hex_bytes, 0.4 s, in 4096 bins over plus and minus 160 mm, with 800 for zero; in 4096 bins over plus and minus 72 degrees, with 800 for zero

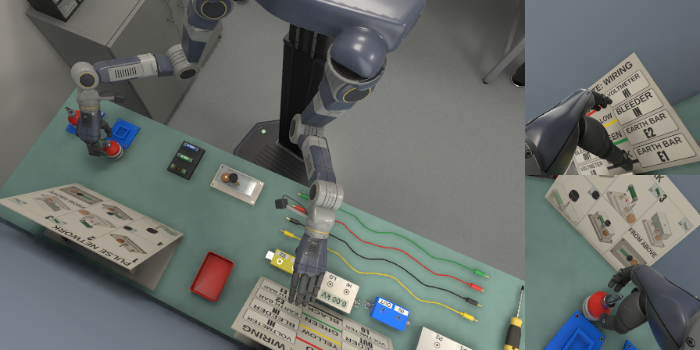R -535 1093 515, 0 100 0, -22 0 -98, 49, tips 15 17 124, 24 81 126, 6 80 125, -10 41 66, -22 40 60. L 75 984 69, -13 87 -48, 22 50 84, 96, tips 15 12 123, 21 -106 124, 4 -106 125, -13 -107 122, -28 -104 102. Base. Camera 1181, -2 94 34, 100 2 0

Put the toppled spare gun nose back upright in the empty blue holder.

80080282C80080080095B8008208008007E08008007EA801800800800800800800800800800800800800000800800800800800800800800800800800800800800800800800800
